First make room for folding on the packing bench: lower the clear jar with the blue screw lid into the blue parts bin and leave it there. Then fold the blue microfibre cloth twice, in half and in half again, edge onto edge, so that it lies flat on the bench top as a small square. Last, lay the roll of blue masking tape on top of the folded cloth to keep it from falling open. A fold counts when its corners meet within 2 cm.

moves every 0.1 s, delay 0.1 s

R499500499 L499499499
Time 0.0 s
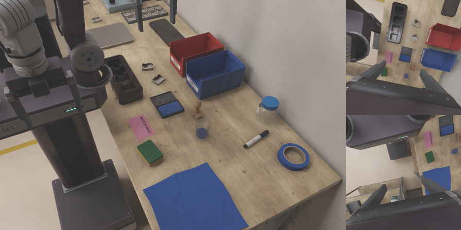C548 R429627364500600500590500544110e371565389 L488623469500600500590500544110e430559442

R499502499 L499501499
R499508499e500508500 L499508499e500508500
R498516500e500517500 L499516499e500517500
R498523500e499522500 L499522499e499523500
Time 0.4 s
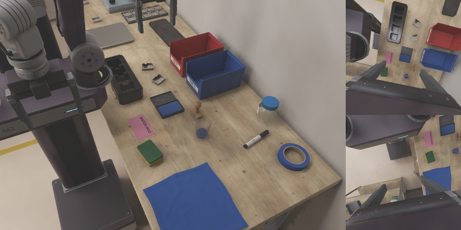C548 R429629364500600500590500544110e371566389 L488626469500600500590500544110e430560442

R499527499e499522500 L499526499e499522500
R499525499e500521500 L499525500e499521500
R499521499e500521500 L498521499e500521500
R499519499e500521500 L498519499e499521500
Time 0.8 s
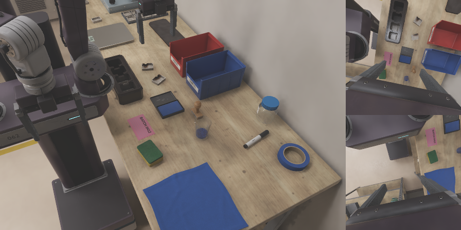C548 R429640364500600500590500544110e371575389 L488637469500600500590500544110e430569442

R499520499e500521500 L499519499e500521500
R499520499e500521500 L499520500e500521500
R499520500e500521500 L499519500e500521500
R499516500e500521500 L499515499e500521500
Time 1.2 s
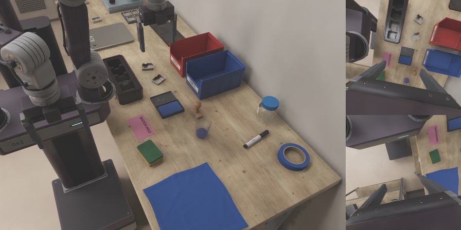C548 R429648364500600500590500544110e371584389 L488645469500600500590500544110e430578442

R499509499e500516500 L499508499e500516500
R498502499
hold
hold
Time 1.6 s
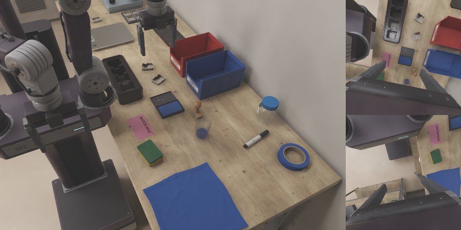C548 R428651364500600500590500544110e371590389 L488648469500600500590500544110e430584442

hold
L510505496498496498500
L523510493496492497500
L536514491493489496500
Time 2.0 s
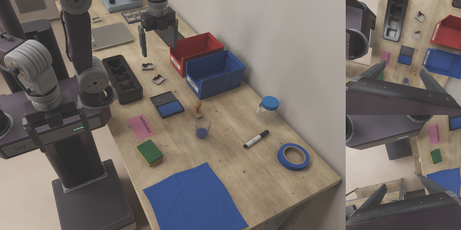C548 R428651364500600500590500544110e371590389 L491650468502600498588499547110e431584443

L544517489492486494500
L548519488491484493500
L549519488491484493500
L549519488492484492500
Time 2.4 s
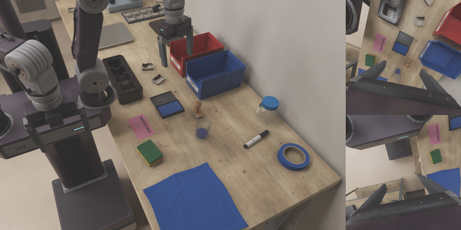C548 R429651364500600500590500544110e371590389 L509657464510599488577500564110e442585447

L550518489493484490500
R499500499 L550518489493484490500
L550518489493484490500
L551518490494484489500
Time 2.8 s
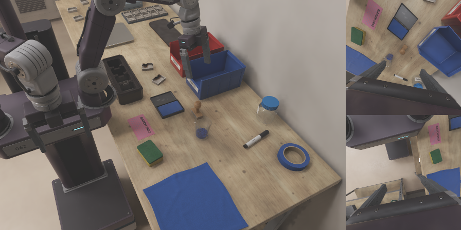C548 R428652364500600500590500544110e371590389 L530665459524595482561500580110e453589450

L551518490495484489500
L550517491495483489500
L550517491495483488500
L550517491496484488500
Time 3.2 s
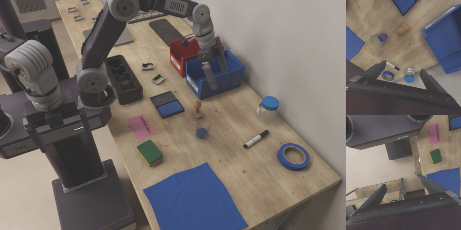C548 R429652364500600500590500544110e371590389 L551673455541590482540500592110e463593451

L550517491497484488500
L550517491498484488500
L550517492498484488500
L549516493499484487500
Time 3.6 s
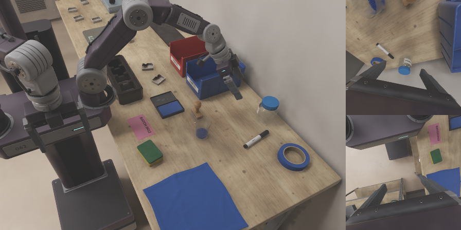C548 R429652364500600500590500544110e371590389 L572681452557582490519500598110e474600450

L547515494499484488500
L538511494499487490500
L528507495500491492500
L515503497500495495500
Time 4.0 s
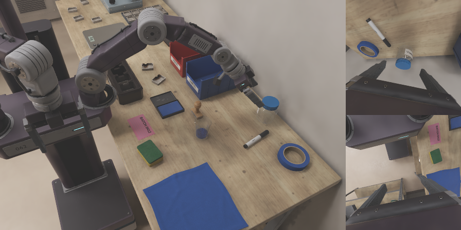C548 R429652363500600500590500544110e370590389 L590688449568573501499500600110e484610445

L505499498500498497500
hold
hold
hold
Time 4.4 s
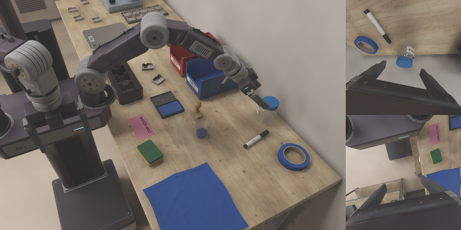C548 R428652363500600500590500544110e370590389 L593688449571571503495500600110e487613444

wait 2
L498499501
hold
L498498500
hold
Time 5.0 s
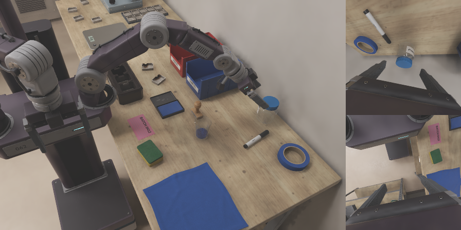C548 R429652363500600500590500544110e371590389 L592688449571571503496500600110e486613444

hold
hold
L507507502
L516516503
L523523504
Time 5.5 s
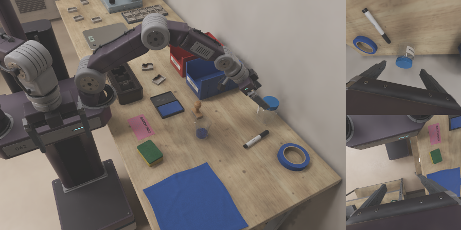C548 R428652363500600500590500544110e371590389 L594690449571571503496500600110e487614444

L525525503
L522522502
L518517501500501499500
L510509500
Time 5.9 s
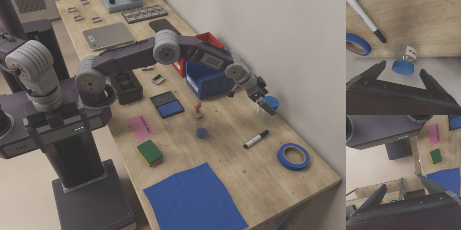C548 R429652363500600500590500544110e370590389 L605700450570571503496500600110e496629445

hold
hold
hold
hold
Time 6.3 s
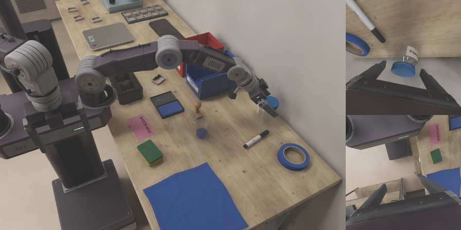C548 R428652363500600500590500544110e370590389 L606702450571571503496500600110e497634445

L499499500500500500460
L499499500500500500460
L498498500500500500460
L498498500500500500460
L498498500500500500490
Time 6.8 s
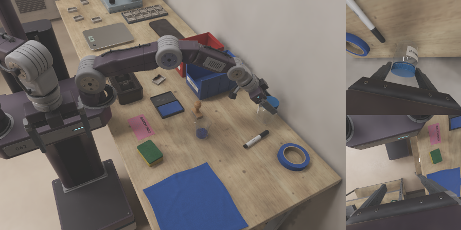C548 R429652363500600500590500544110e371590389 L606702450571571502496500600071e497634445

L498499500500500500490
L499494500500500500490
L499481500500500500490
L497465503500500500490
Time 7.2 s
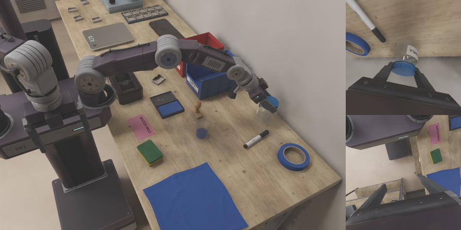C548 R428652363500600500590500544110e371590389 L606701450571571502496500600067e497633445

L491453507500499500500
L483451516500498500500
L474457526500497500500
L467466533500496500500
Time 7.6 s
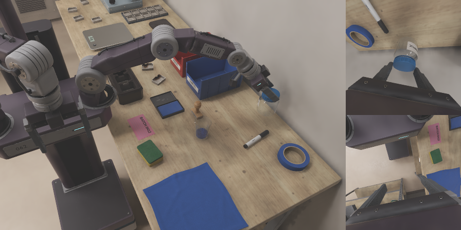C548 R429652363500600500590500544110e370590389 L603684453571570503495500600069e493623446

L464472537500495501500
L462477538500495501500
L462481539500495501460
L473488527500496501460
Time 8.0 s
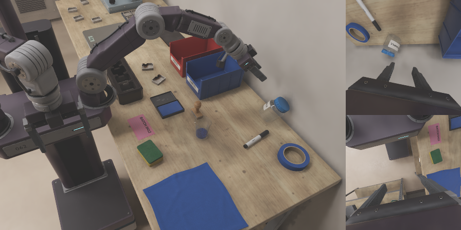C548 R429652364500600500590500544110e371590389 L590672468571570508489500599057e481607451

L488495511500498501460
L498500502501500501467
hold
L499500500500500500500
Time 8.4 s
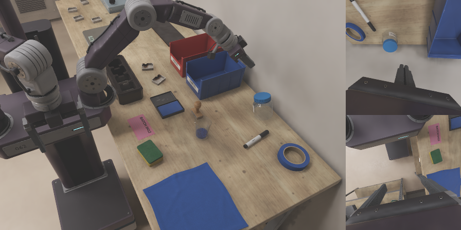C548 R428652364500600500590500544110e371590389 L583669475570571510486500599000e476603453

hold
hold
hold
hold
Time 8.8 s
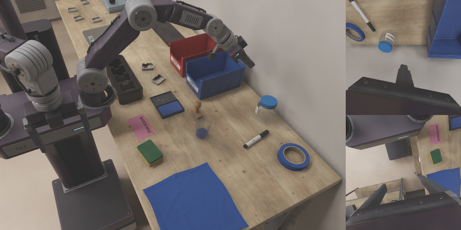C548 R428652364500600500590500544110e371590389 L583669475570571510486500599000e476603453

hold
hold
L502505490500501501540
L505513480500502502540
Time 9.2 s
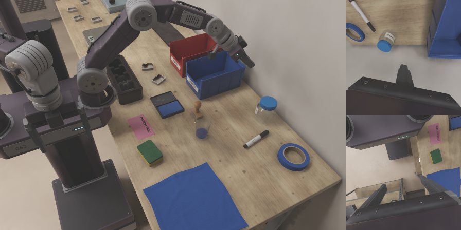C548 R429652364500600500590500544110e371590389 L583670475570571510486500599000e476603453

L510521470500503503540
L512526463500504503540
L513528460499504503540
L512527462499504503540
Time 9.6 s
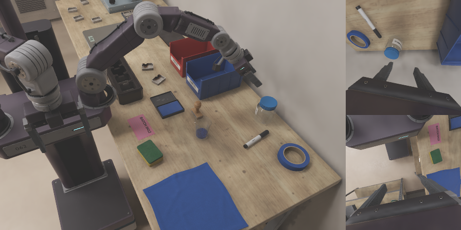C548 R429652363500600500590500544110e371590389 L588679462567574506491500600080e481607449

L509521469500504503530
L506515477500503502500
L503507488
hold
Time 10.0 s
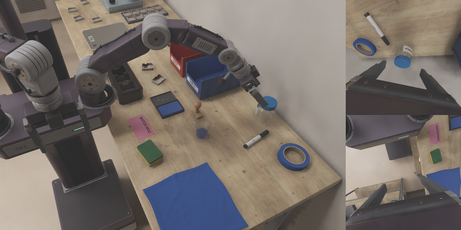C548 R429652363500600500590500544110e370590389 L592688450564577503495500600110e488614445

L498498499
L498498500
hold
L503504501
